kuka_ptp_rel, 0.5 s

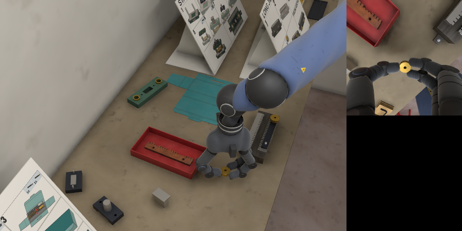R joints 152 18 -112 122 -55 48 -34, 505 41 54, 0 1 -100, -61 -79 -1, 17, tips 0 -21 159, 15 19 160, -15 17 160. Torso joints 237. Base. Camera 86 670 987, 50 -52 -69, -73 -69 -1

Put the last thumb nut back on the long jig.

PTP_REL {A1 2.36, A2 2.98, A3 -0.67, A4 -0.05, A5 -2.37, A6 2.86, A7 -24.71}
GRIP(1.2)
SET_thumb({thumb_x 0.0, thumb_y 1.1, thumb_z -0.6})
SET_index({index_x 0.0, index_y -1.0, index_z -0.5})
SET_middle({middle_x 0.0, middle_y -1.3, middle_z -0.3})
